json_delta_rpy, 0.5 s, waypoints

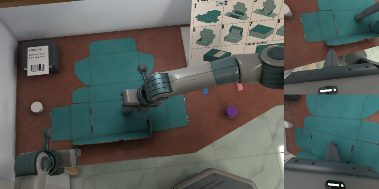R 602 225 16, 18 39 -90, -27 -86 -43, 0. L 530 441 36, 13 -32 -94, -38 -89 25, 0. Base. Camera 299 308 1072, 29 -15 -94, -44 -90 0

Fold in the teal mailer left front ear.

{"right": {"position": {"x": 0.3, "y": 0.1, "z": -10.1}, "rotation": {"roll": -0.3, "pitch": 0.1, "yaw": -0.1}}, "left": {"position": {"x": 47.5, "y": -18.4, "z": 2.1}}, "base": {"forward": -0.1, "left": 0.0, "turn_left": 0.0}}
